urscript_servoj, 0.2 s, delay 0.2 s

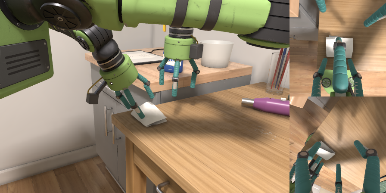R joints 52 79 -50 122 85 -92 -172, 385 -344 81, 5 3 -100, 53 -85 0, 92. L joints 86 -21 -103 98 -127 73 -67, 320 -255 44, 38 -37 -85, -31 -92 26, 72. Torso joints 620. Camera -271 -408 286, 92 22 -33, 24 -97 1
servoj([0.9011, 1.3848, -0.8647, 2.1216, 1.4874, -1.6117, -3.0049]) # right
rq_move(24) # right
servoj([1.5060, -0.3592, -1.7953, 1.7065, -2.2236, 1.2747, -1.1755]) # left
rq_move(76) # left
set_torso([0.620])

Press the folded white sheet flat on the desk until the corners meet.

servoj([0.9003, 1.3853, -0.8649, 2.1200, 1.4879, -1.6100, -3.0066]) # right
servoj([1.4517, -0.3989, -1.8531, 1.6063, -2.2613, 1.2074, -1.1938]) # left
